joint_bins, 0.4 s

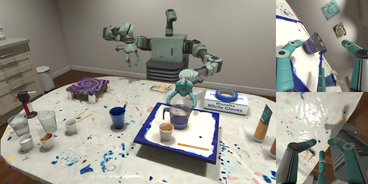R joints 116 35 -91 100 -107 118 31, 470 -150 900, 4 6 -100, -100 8 -3, 36, tips 0 -26 147, 23 13 147, -22 13 147. L joints 86 33 -86 67 7 -44 -78, 850 278 910, 100 7 0, 0 0 100, 117, tips 0 67 147, 58 -34 146, -57 -33 147. Torso joints 115. Camera 1600 403 1336, -80 -37 -47, -39 92 -4

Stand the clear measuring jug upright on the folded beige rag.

128 128 128 128 128 128 128 65 128 128 128 128 128 128 128 128 128 130 85 126 23 93 199 128 212 128 128 128 128 128 128 128 128 128 128
